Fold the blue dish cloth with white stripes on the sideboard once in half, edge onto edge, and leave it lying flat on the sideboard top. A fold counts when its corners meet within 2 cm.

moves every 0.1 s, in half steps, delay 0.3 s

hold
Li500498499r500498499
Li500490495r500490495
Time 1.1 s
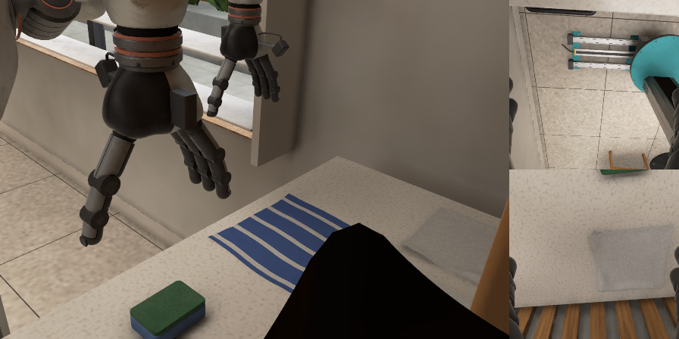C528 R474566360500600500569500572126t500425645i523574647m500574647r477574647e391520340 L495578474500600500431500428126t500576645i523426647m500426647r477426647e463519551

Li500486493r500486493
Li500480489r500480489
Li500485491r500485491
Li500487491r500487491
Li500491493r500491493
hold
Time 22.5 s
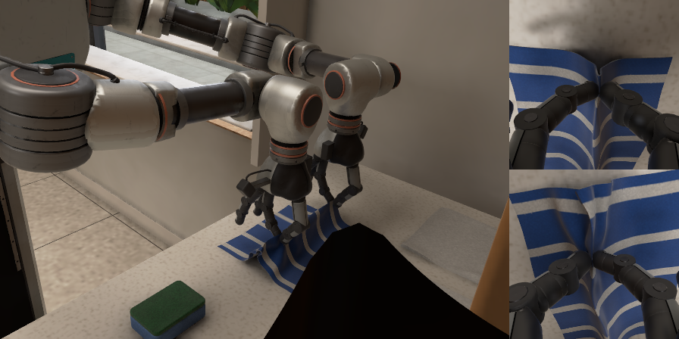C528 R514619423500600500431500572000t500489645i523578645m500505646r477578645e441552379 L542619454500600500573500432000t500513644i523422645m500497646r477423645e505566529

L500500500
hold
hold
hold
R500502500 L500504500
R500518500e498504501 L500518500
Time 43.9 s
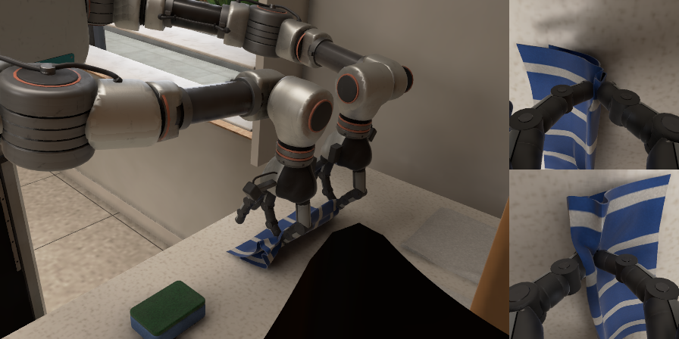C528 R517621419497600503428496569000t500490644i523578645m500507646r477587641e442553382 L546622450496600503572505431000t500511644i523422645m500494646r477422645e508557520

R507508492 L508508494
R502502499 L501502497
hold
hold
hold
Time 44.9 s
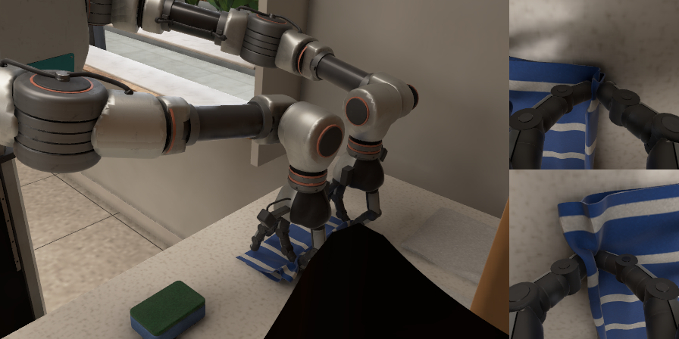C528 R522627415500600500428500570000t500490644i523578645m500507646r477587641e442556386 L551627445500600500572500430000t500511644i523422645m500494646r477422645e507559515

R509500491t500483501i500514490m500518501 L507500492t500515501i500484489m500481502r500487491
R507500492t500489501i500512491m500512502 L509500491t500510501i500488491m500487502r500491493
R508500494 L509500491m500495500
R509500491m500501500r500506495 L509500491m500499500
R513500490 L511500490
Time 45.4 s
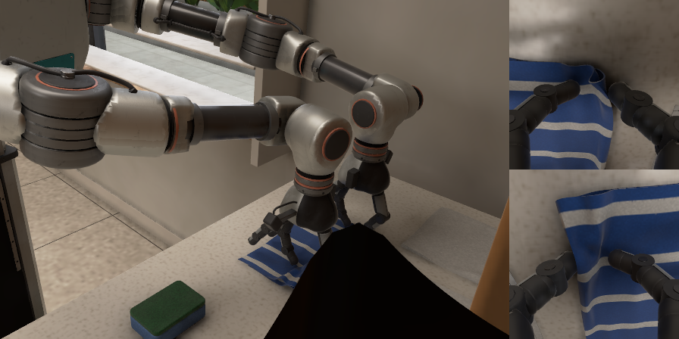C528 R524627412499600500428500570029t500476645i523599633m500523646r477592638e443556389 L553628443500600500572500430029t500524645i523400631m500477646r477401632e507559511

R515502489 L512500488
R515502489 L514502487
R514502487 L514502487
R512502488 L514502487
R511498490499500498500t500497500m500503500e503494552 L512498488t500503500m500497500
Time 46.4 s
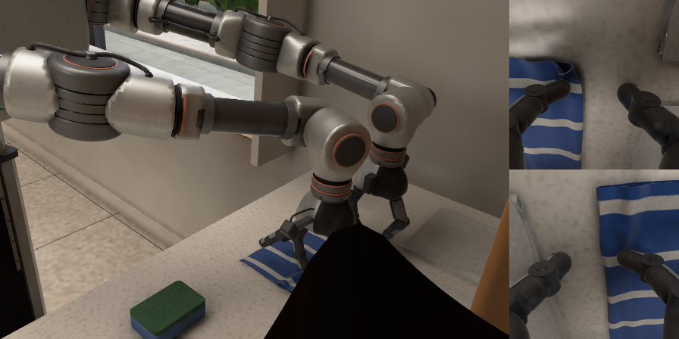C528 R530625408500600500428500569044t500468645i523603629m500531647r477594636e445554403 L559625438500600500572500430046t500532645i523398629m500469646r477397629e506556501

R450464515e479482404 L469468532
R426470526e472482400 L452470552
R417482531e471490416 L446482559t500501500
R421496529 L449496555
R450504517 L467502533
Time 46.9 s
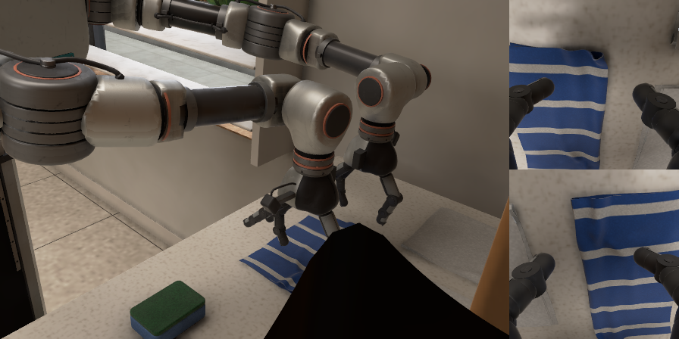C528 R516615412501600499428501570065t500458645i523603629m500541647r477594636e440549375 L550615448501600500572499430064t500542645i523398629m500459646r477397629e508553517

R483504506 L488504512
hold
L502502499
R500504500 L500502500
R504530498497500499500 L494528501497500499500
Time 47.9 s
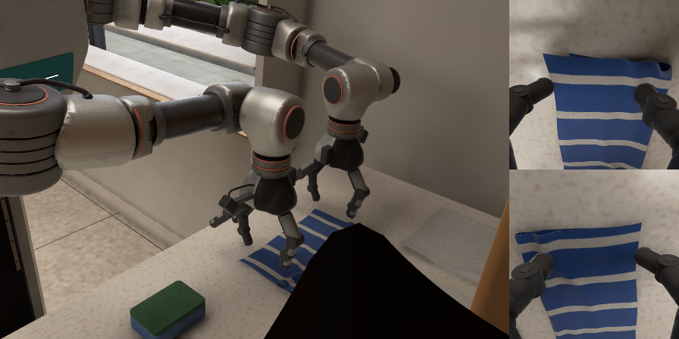C528 R508625414501600499428502570065t500457645i523603629m500541647r477594636e436555368 L543625454501600499572498430065t500542645i523398629m500459646r477397629e507558529

R502512499t500505500m500495500 L499512498t500492500m500508500
R505510496 L503512496t500497500m500505501
R508510494t500505500m500495501 L508510494t500487498i500504503m500519497r500502502
R508510494t500505500 L508512494t500478495i500506505m500533491r500506505
R507508492t500505500 L508510494t500474493i500506505m500538488r500508506
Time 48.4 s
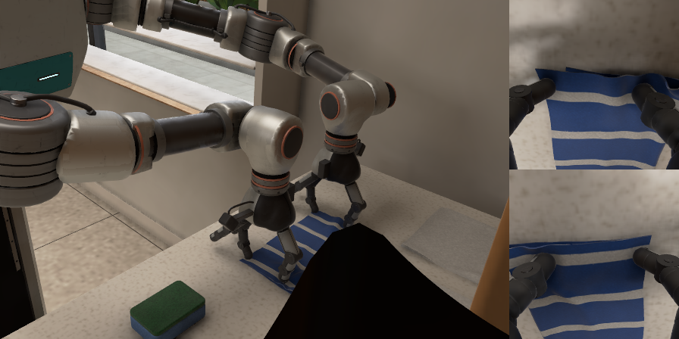C528 R508629414501600499428501569061t500460645i523603629m500539646r477600632e436558369 L542629454501600499572498430059t500539645i523398629m500462646r477397629e507560528

R507510492 L507508497t500476494i500506505m500527491r500507506
Rm500495500 L507506497500500500500t500506503i500495496m500483507r500495495
R503510496 L505504496t500517506m500471511r500493494
L505504496t500521506m500468509r500495496
Rm500495501 Lt500519504m500480504r500497498
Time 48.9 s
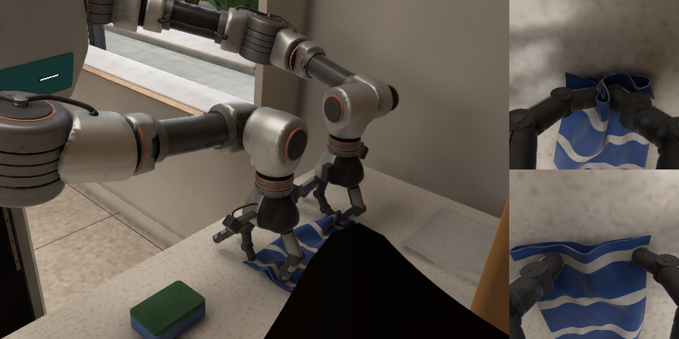C528 R509629413501600499428501569055t500466645i523603629m500539646r477601631e437558370 L544630453502600498572498430004t500516640i523404634m500495639r477403634e507561527

R504502498500500500500 L502504499t500514502m500484503r500496496
Rt500501500m500499501 L503506501t500510501m500487503r500498498
Rt500505499i500498502m500495499r500499500 Lt500505500m500489502r500497497
Ri500496503r500498502 Lt500501500
Ri500495504r500497502 Lt500498500
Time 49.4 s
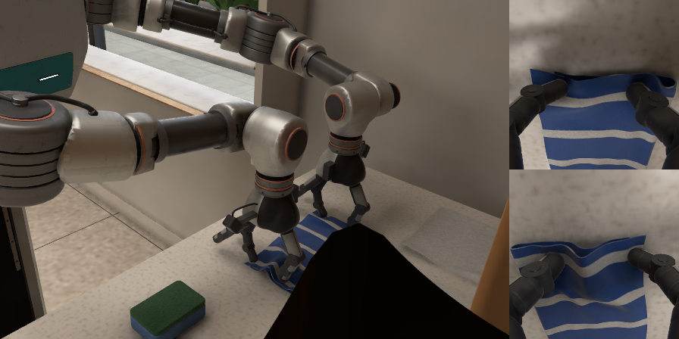C528 R510629413501600499428501569051t500466645i523602629m500535647r477601631e436558370 L545629452501600498572498430052t500539646i523398629m500470646r477400632e507560526

Rt500509498m500489498 Lt500495499
Rt500514497i500494505m500481496r500498501 Lt500494499m500493502
Rt500512498i500494505m500485497r500498502 Lt500494499
Rt500507499i500494505m500493499r500498502 Lt500495499m500494502
Rt500504501i500495504m500500502r500498501 Lm500495502
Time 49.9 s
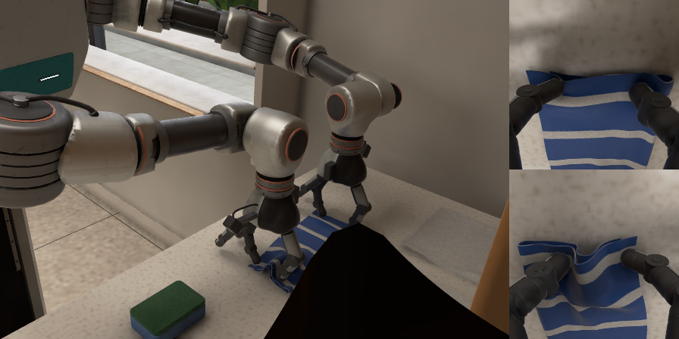C528 R510629413501600499428501569030t500475643i523597634m500523644r477593637e436558370 L545629452501600499572498430051t500537646i523398629m500468646r477400631e507560526

Rt500501501i500498502m500503502r500499501
Ri500501499m500503502r500502498 Lm500496502
Rt500500501i500503498r500506496 Lt500499500
Ri500505496m500503501r500507495 Lm500496502
Rt500499501i500507495m500503501r500508494 Lm500497502
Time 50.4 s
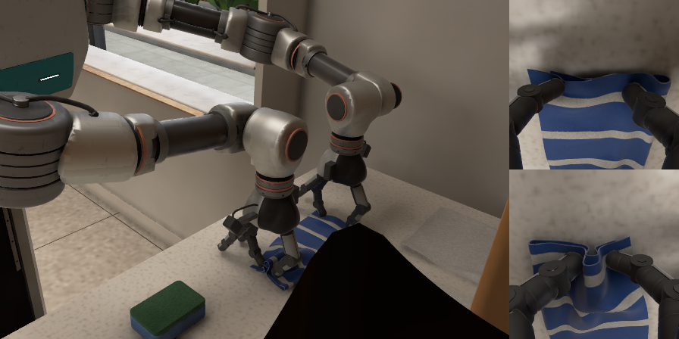C528 R510629413501600499428502569018t500482643i523590639m500518645r477588640e436558370 L545629452501600499572498430046t500532645i523398629m500468647r477400631e507560526

Ri500506495r500507495
Rt500500501i500506495m500501501r500505495 Lt500502500m500495501
R503498501501500502500t500502500i500504497m500498500r500503497 L500510500m500494501
R504494500i500503498r500499500 L500512500500500500500
R507494497m500499500r500496503 L501514502
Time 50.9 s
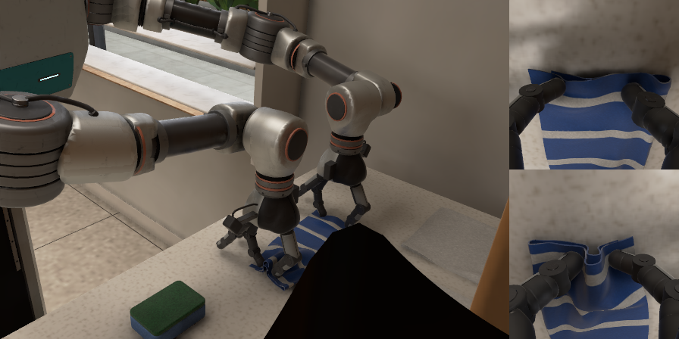C528 R510629413501600499428502569020t500482644i523594636m500519645r477596635e436558370 L544629452501600499572498430045t500532645i523398629m500469647r477400631e507560526

R509498491 L501516502500500500500
R509508491i500501499r500499501
R505518497i500501499m500501500r500501499 L500518500t500502500m500493501
R503516501t500499501i500502498m500502501r500503498 L502518499m500492501
Rt500497501i500504497r500505496 L502518499m500492502
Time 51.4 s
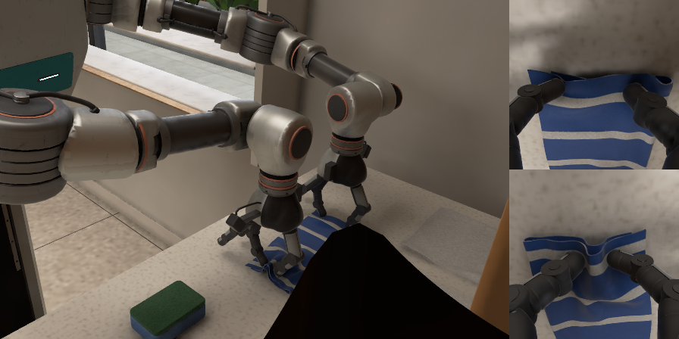C528 R511628412501600500428501569017t500483644i523597634m500518645r477594636e437557370 L544629452500600499572499430047t500533645i523398629m500469646r477400631e507560525

Rt500490501i500505496m500507501r500507494 L504518498t500504500m500490502
Rt500494501m500503502r500506495
Rt500488501m500509502 L505518497t500507500m500488502
Rt500492501m500506502 Lt500506501
Rt500486501m500513502 L504518498t500508501m500486503
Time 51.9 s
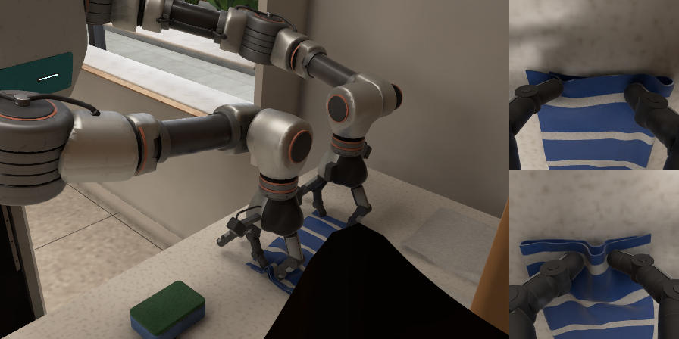C528 R511629412501600499428501569021t500480644i523602630m500519645r477601630e437558371 L545629452501600499572499430050t500535644i523398629m500467646r477400631e507560525

Rt500492501m500510502 L505516497m500487503
Rt500487500m500516501 L505518497t500510500m500484502
Rt500491500 L504518498t500507500m500486502
R501510502t500487500m500520501 L504518498t500508500m500484501
Rt500490500 Lt500507500m500484501
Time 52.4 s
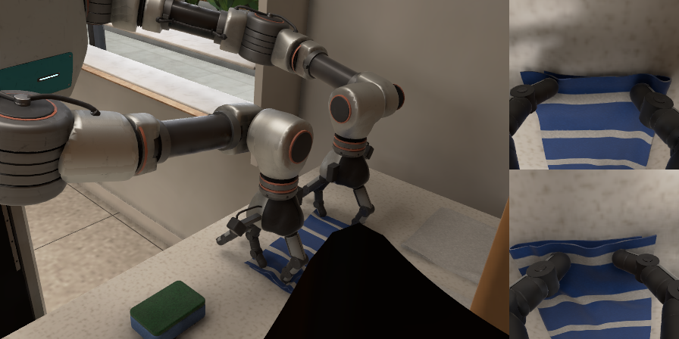C528 R511629412501600499428501569038t500469645i523603629m500525645r477603629e437558371 L546629451500600500572500430063t500543645i523398629m500461646r477400631e507560523

R502510499t500485500m500523501 L502518499t500507500m500483501
R504510498t500489500 L504518498t500506499m500482500
R505510497t500486499m500525500 Lm500482500
R505510497t500489499m500521500 L503518501t500505500m500481500
R505510497t500492500m500520500 L504518500t500504500m500483500
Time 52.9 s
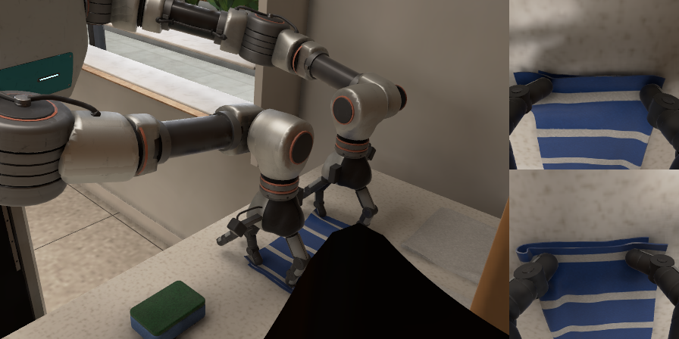C528 R511629411501600500428501569067t500455644i523603629m500540645r477603629e437558371 L546629450500600500572500430075t500549645i523398629m500456646r477400631e507560522

R505510497498500501500t500499501m500515499 Lt500504500m500485500
R505508497t500504501m500508500 L504516500t500499500m500491500
R505508497m500502500 Lt500497500m500496501
R504506500m500496501 L503514501m500501501
R503504501t500504501m500492502 L504512503t500497501m500505502
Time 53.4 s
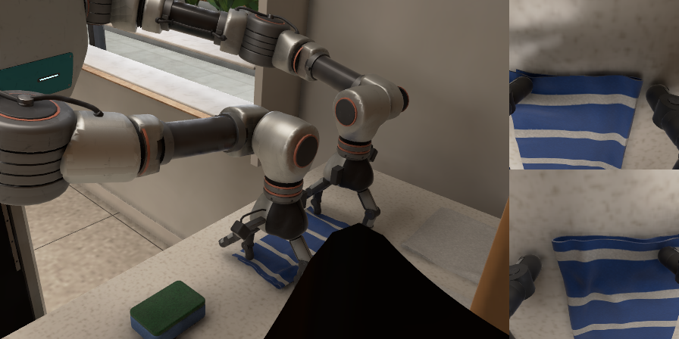C528 R512630410500600500428500570096t500448644i523603629m500562645r477603629e437558372 L547629449499600500572501430095t500553645i523398629m500440646r477399631e507560520

R503492501t500504501m500488502 L504500503t500497501m500507502
R503474501m500486502 L502482504m500510502r500497497
R496450506t500501500m500489501 L494454507t500499500m500511501
R485430514 L486428513m500508500
R484446512t500499500 L485444511m500505499
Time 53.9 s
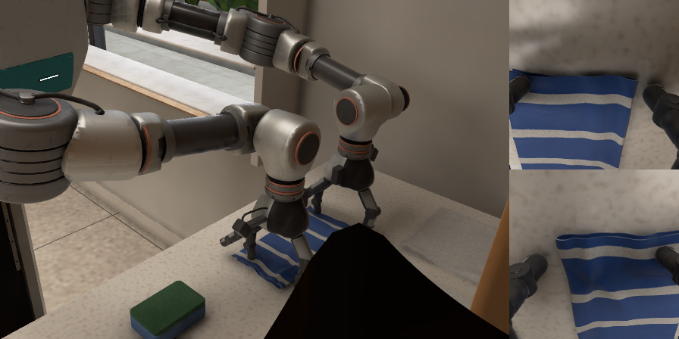C528 R513627410500600499428500570082t500453645i523603629m500553646r477603629e437557371 L547628449500600500572500431087t500549645i523398629m500444647r477399631e507559521

R494480505 L494478505
R502500499
hold
hold
hold
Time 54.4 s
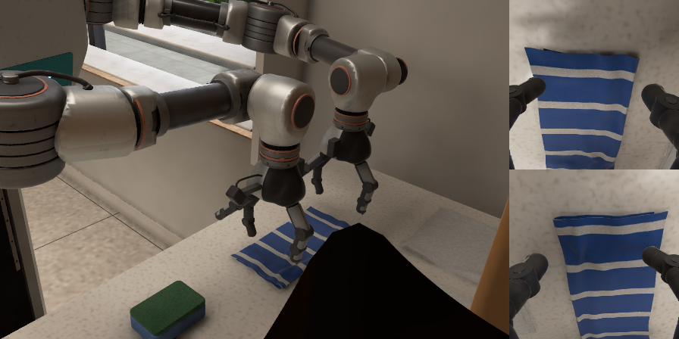C528 R511617412500600499428501570077t500452645i523603629m500547647r477603629e437552369 L545617451501600499572499430078t500549645i523398629m500453647r477399631e508555526

R496498502
L498500501
R500502500
hold
hold
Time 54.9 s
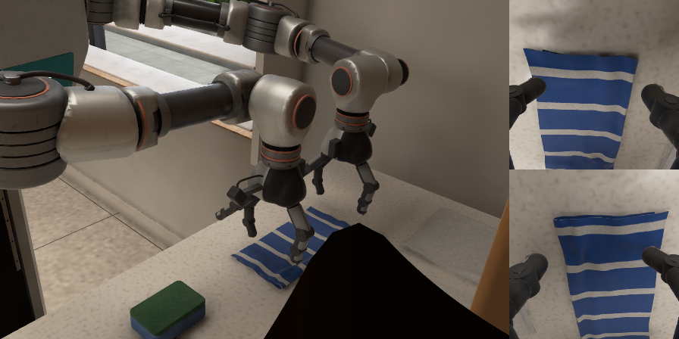C528 R510616412500600499428501570077t500452645i523603629m500547647r477603629e437552369 L545617451501600499572499430078t500549645i523398629m500453647r477399631e508555526

hold
R491504509499500498500t500503500m500496500e497498495 L492506506499500498500t500498500m500505500r500498498
R484512517496500497500t500508500m500491500e497500495 L483512515498500496500t500492500m500510500
R477516522496500495500t500510500m500489500e497504493 L477514522496500495500t500490500m500512500
R472516525496500495500t500509500m500488500 L474516525494500496500t500491500m500512500
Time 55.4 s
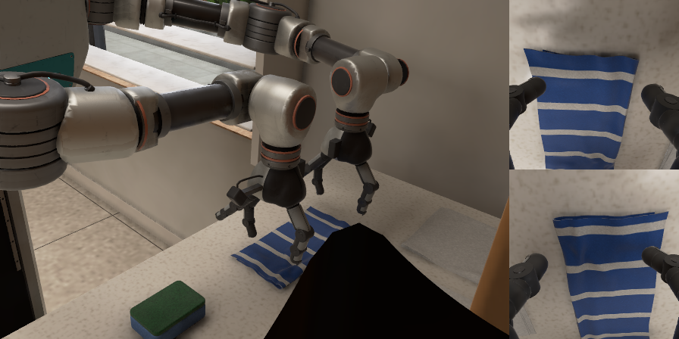C528 R510617413501600499428501570076t500452645i523603629m500546647r477603629e437551368 L544618452501600499572498431077t500549645i523398629m500454647r477400631e508555527

R470516525495500494500t500509500m500488500 L472518525494500496500t500492500m500511500
R472518525496500495500t500511500m500495500 L473518522496500495500t500489500m500505500
R475518521496500497500t500505500m500495500 L476516520496500495500t500490500m500505500
R482514518496500497500t500506499 L482514518496500497500t500494499i500501501m500510498r500498498
R489508510t500503499m500494499r500499501 L490508511t500498500i500500499m500502500r500497497
